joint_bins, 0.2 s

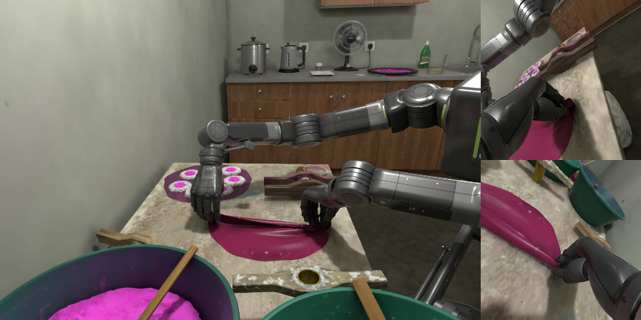R joints 69 55 -38 54 92 -77 -57, 596 -483 26, 0 0 -100, 72 70 0, 0, tips 16 37 125, 22 51 126, 4 48 126, -12 47 122, -27 49 109. L joints 89 -14 -89 60 115 -53 -55, 404 -286 26, -7 -19 -98, 41 89 -20, 0, tips 16 -38 126, 21 -52 126, 4 -49 127, -13 -47 122, -27 -49 109. Torso joints 169. Camera 1009 139 476, -59 -72 -36, -77 64 -3

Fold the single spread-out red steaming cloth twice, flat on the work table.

128 128 128 128 128 128 128 0 128 128 128 128 128 128 128 128 128 128 128 128 128 128 128 127 129 129 129 128 129 127 0 128 132 129 129 124 129 128 123 128 128 123 128 127 124 129 128
